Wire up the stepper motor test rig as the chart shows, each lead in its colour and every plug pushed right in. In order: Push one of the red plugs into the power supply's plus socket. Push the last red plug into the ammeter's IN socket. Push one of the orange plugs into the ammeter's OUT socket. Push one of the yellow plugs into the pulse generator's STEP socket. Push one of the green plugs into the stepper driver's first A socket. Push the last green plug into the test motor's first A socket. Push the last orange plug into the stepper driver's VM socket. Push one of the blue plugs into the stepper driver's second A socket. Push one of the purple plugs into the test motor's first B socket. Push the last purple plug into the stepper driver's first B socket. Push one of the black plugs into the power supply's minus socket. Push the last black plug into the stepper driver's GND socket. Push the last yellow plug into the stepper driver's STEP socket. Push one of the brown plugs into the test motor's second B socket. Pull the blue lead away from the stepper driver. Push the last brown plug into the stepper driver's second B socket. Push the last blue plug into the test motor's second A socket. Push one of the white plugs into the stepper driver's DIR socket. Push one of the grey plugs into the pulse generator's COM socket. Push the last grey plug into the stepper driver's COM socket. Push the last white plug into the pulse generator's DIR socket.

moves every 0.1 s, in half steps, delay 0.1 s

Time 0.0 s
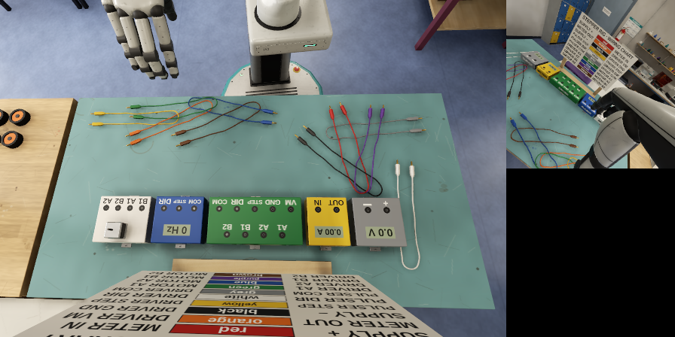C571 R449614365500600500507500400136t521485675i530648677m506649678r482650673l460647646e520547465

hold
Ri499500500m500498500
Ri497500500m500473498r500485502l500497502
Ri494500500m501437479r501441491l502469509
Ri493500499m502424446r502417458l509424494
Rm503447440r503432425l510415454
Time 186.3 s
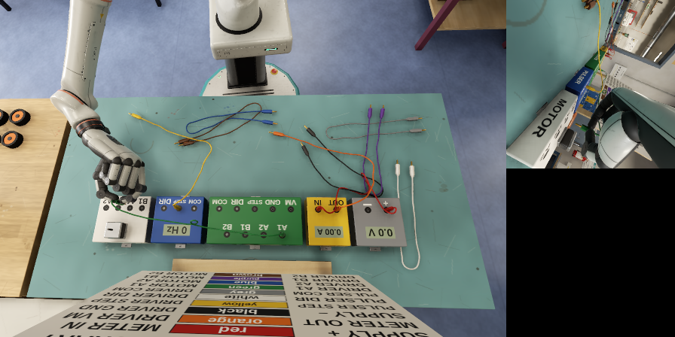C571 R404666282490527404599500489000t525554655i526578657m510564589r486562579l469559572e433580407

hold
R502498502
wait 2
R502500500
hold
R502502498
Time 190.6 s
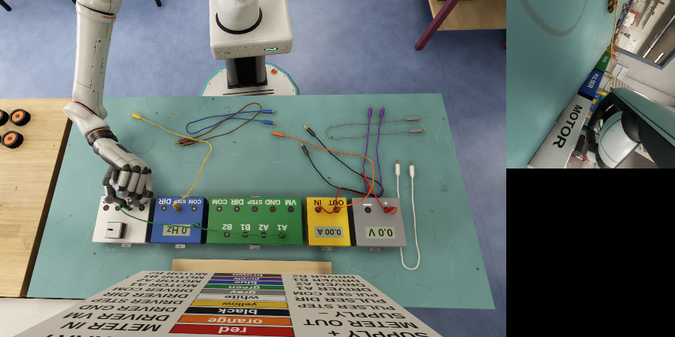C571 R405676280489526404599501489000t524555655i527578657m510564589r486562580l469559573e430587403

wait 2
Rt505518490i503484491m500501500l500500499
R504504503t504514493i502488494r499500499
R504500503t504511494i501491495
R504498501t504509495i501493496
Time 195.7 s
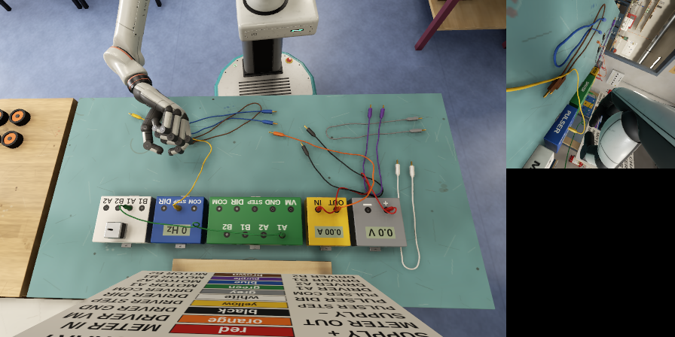C571 R434666318489526404599501489003t525549655i526585656m509562605r486557594l470556584e462574437

hold
hold
hold
hold
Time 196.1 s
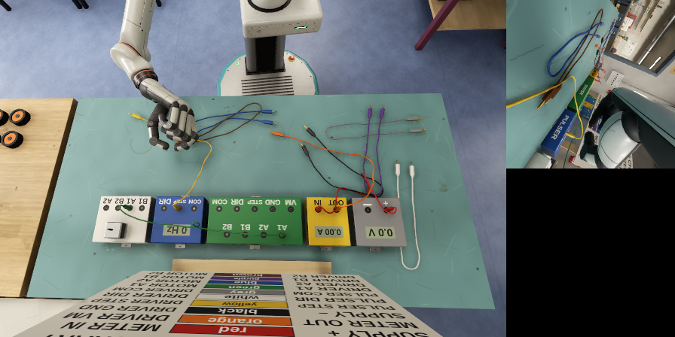C571 R435667319490526404599501489003t525549655i526585656m509562605r486557594l470556584e463574437

R509488510502496500500t500499499i500501500
R517480517502492500500
R529478521506488501500
R538482525510482502500t500499500
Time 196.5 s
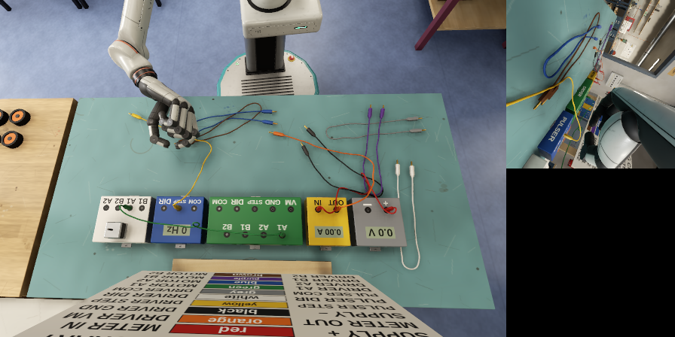C571 R438664321493528404600501493004t525548654i526585656m509562605r486557594l470556584e465572439

R545482522510476502500
R547486520512474502500
R546490516513474504500
R542494513515474505500
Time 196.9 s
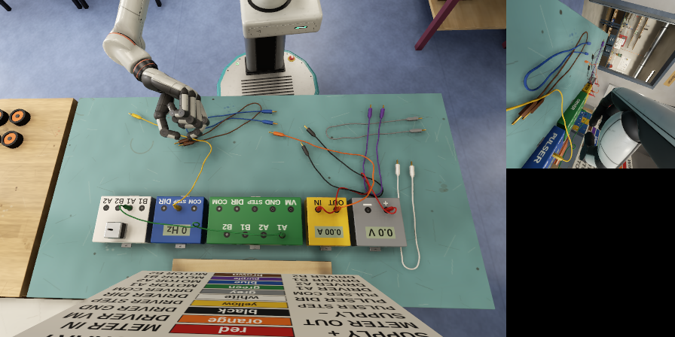C571 R448662326509536407599503510005t525548654i526586656m509562606r486557594l470556584e467569440

R539498511515474505500
R537496510515474505500
R535498510517476507500
R533500510517476509500
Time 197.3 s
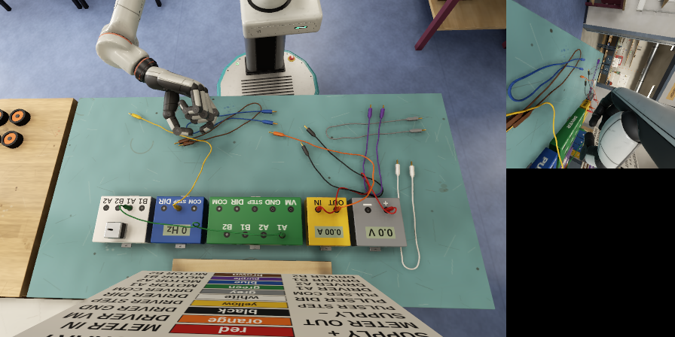C571 R457662329524547415595505529005t525548654i526586656m509562606r486557594l470556584e469570438

R533500508517476509500
R532498505517478509500
R534498506516478511500
R535502508516478513500
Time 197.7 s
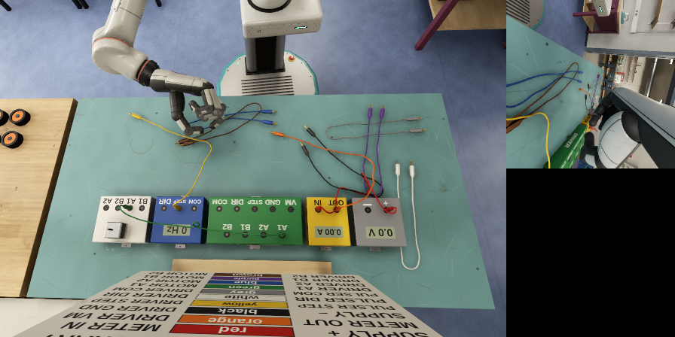C571 R465662331533559426589508546005t525548654i526586656m509562606r486557594l470556584e472571434

R535502506518480513500
R534502506518480513500
R531502507518482513500
R531502507518482515500
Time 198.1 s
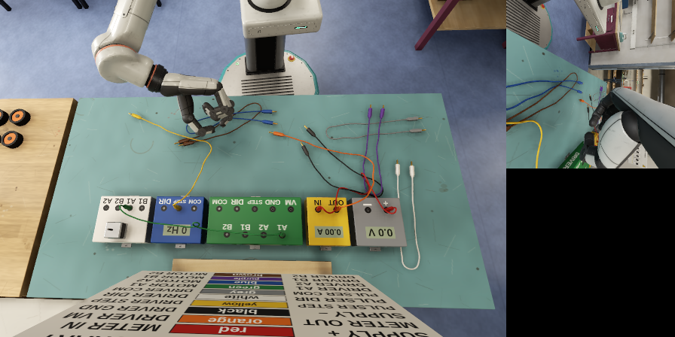C571 R472664333537571440579509560005t525548654i526586656m509562606r486557594l470556584e476572430

R534500506518482515500
R534500504518484515500
R534500504517484517500
R534500506517484519500
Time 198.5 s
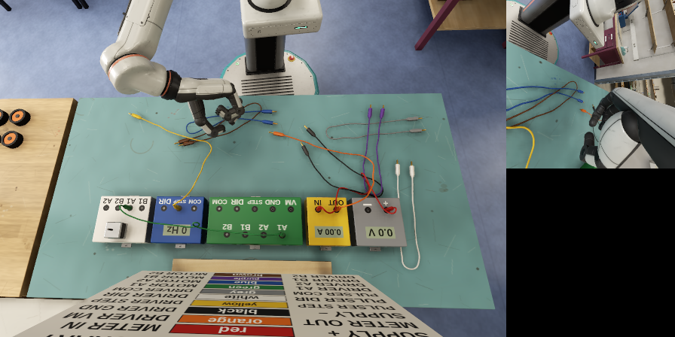C571 R479665335534582455570510571005t525548654i526586656m509562606r486557594l470556584e481574425

R534502504517484519500
R534506504517486519500
R534508504517486519500
R534508506515486519500
